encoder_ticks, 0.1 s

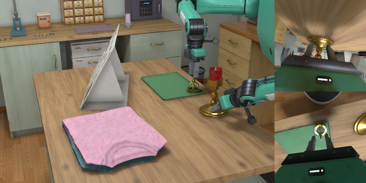R joints 90 14 -95 109 -92 85 -104, 456 41 89, 0 0 -100, -32 95 0, 33. L joints 74 94 -110 134 112 -19 -57, 381 282 33, 36 -71 -61, 89 46 0, 45. Torso joints 571. Camera 639 1604 646, 4 -92 -38, -100 -4 -2
3072,2209,967,3283,1005,3018,861,33,2891,3119,802,3570,3321,1833,1403,45,571

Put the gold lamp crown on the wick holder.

3063,2207,959,3280,994,3012,861,30,2886,3112,800,3566,3298,1836,1420,45,570
